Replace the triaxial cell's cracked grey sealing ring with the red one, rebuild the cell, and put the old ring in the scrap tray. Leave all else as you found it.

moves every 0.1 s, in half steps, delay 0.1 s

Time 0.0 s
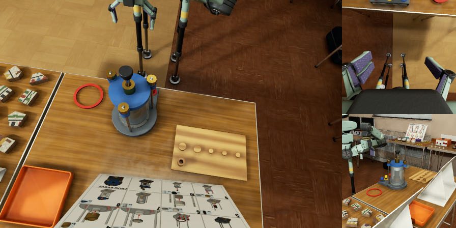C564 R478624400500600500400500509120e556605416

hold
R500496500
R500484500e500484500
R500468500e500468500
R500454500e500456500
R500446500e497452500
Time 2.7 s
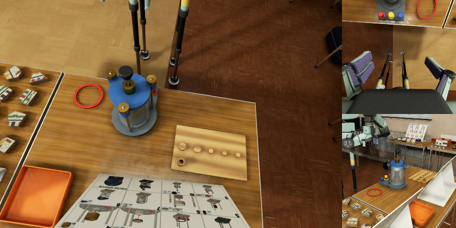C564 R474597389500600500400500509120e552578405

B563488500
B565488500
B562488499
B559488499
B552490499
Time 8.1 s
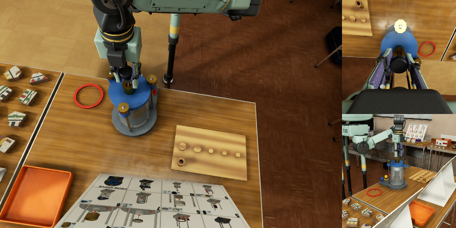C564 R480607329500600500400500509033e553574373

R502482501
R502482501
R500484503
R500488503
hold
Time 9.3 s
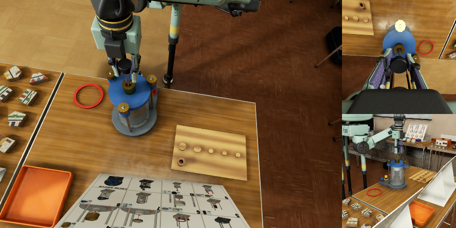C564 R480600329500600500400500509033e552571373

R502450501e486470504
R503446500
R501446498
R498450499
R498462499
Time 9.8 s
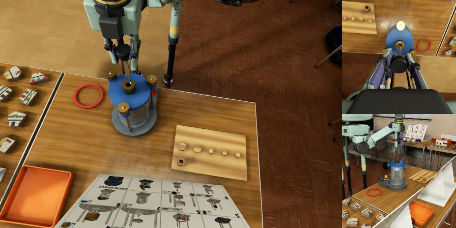C564 R480587330500600501400500509033e549565374

R500472500
R500486500
R500496500
hold
hold
R506500492
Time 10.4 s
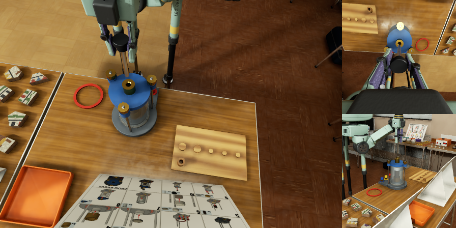C564 R480581329500600500400500509033e547562373

R514500483
R523502475e503504502
R532504466
R540504456e505502504
R548506446e505500504
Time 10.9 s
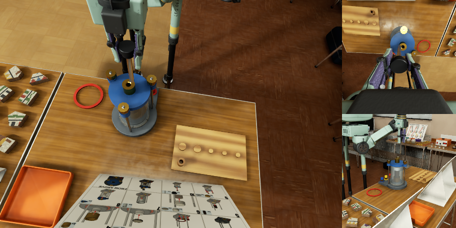C564 R485582324500600501400500509033e547563373

R556510440
R559516439e504512495
R557526438
R554534441
R553542443
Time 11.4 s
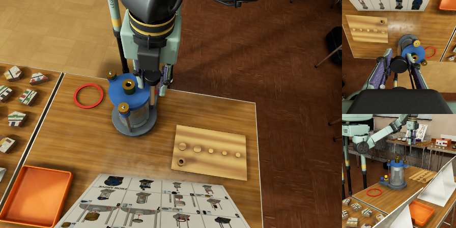C564 R497584311500600501400499509033e548566372

R552544444
R554548445
R551548449e503520492
R551550449e501504498
R549550452
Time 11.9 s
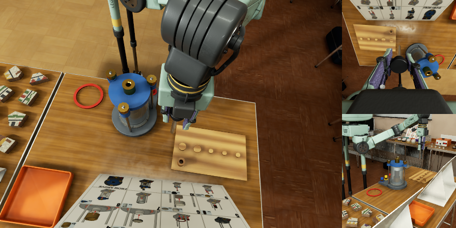C564 R513597295500600501400499509033e549573368

R544556461e505516497
R532566472
R521572483
R512578489
R505580494
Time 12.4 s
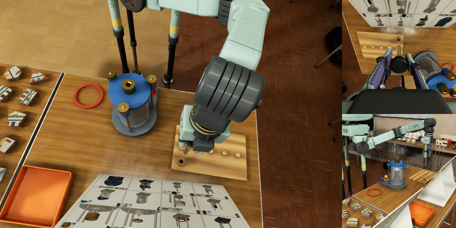C564 R522613286500600501400500509033e551578367

R501576498
R499564502
R499554502
R500542500
R500528500
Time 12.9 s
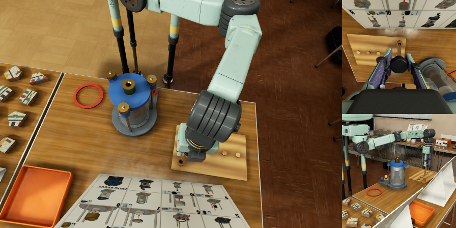C564 R523632285500600500400500509033e554587368

R500512500
hold
hold
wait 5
R500506503
R499512504
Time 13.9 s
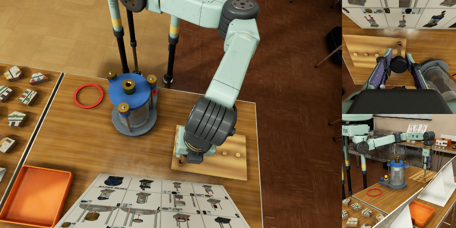C564 R523636285500600500400500509033e555589368

R499516504
R499516502
R498516499
R498516499
R498516499
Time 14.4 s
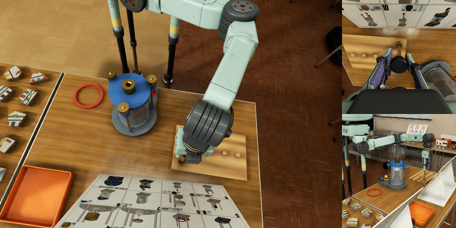C564 R523640286500600501400500508033e555591369

R500514500
R500510500
hold
hold
hold
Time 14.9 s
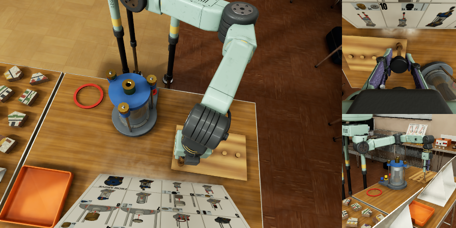C564 R523643285500600500400500509033e556593368

R500506500
R499514502
R499518502
R500514500498500499527
R500508500
hold
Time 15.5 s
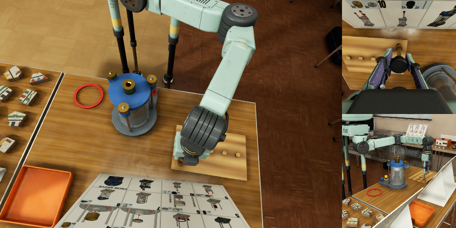C564 R523646286500600500400500509033e556594369

hold
hold
hold
hold
hold
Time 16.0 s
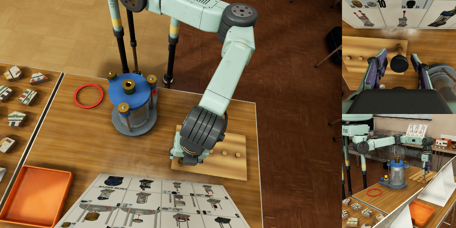C564 R523646286501600500400501509060e556594369

hold
hold
R500490500
R500476500
R498460499
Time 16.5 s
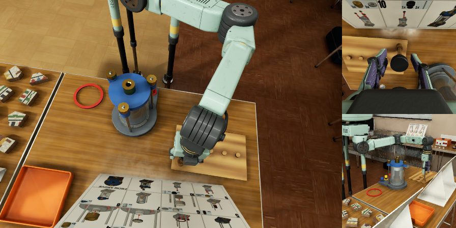C564 R523645286501600500400501508060e556594369

R498450499
R498438503
R494428511
R489426524500508500500
R485428539500514500500
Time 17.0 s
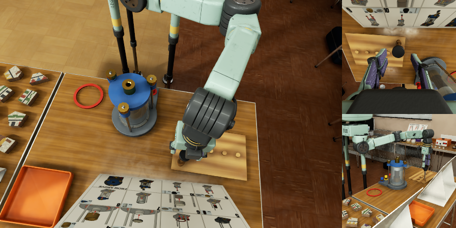C564 R522630287501600499400501509060e555587369

R479434555502520501500
R476440563502520501500
R472444564502522501500
R469446568500522500500
R467454571500522500500
